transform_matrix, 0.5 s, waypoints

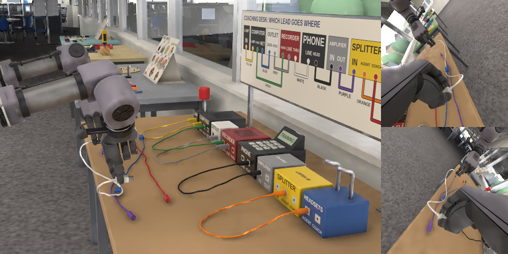R 491 -157 909, 16 0 -99, 3 100 0, 10, tips 15 36 124, 22 61 125, 5 60 125, -12 43 56, -28 40 51. L 499 163 909, 16 1 -99, -5 100 0, 10, tips 15 -34 124, 21 -59 125, 5 -58 125, -12 -43 55, -28 -40 51. Base. Camera 271 -1148 1291, 36 90 -26, 93 -37 0
right matrix: -0.986 0.033 0.163 0.491 0.033 0.999 -0.003 -0.157 -0.163 0.002 -0.987 0.909; gripper: 0.010; thumb: 0.015 0.036 0.124; index: 0.022 0.061 0.125; middle: 0.005 0.060 0.125; ring: -0.012 0.043 0.056; little: -0.028 0.040 0.051
left matrix: -0.986 -0.050 0.162 0.499 -0.049 0.999 0.010 0.163 -0.162 0.002 -0.987 0.909; gripper: 0.010; thumb: 0.015 -0.034 0.124; index: 0.021 -0.059 0.125; middle: 0.005 -0.058 0.125; ring: -0.012 -0.043 0.055; little: -0.028 -0.040 0.051
base: 0.000 0.000 0.000

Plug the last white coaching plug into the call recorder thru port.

right matrix: -0.988 -0.050 0.147 0.483 -0.049 0.999 0.008 -0.147 -0.147 0.001 -0.989 0.911; gripper: 0.000; thumb: 0.019 0.068 0.108; index: 0.021 0.043 0.118; middle: 0.005 0.044 0.117; little: -0.027 0.039 0.051
left matrix: -0.988 0.050 0.147 0.493 0.050 0.999 -0.004 0.153 -0.147 0.003 -0.989 0.911; gripper: 0.000; thumb: 0.019 -0.065 0.109; index: 0.020 -0.042 0.118; middle: 0.005 -0.043 0.117; ring: -0.012 -0.044 0.055; little: -0.027 -0.039 0.051
